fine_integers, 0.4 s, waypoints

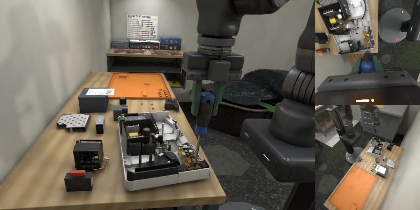R 433 150 203, 0 0 -100, -100 -8 0, 32. Camera 566 523 379, -7 -91 -41, -100 6 5
43318,15013,20346,-23097,21262,-24,3187

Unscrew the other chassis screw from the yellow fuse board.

43287,15082,19570,-23252,21092,-24,2245
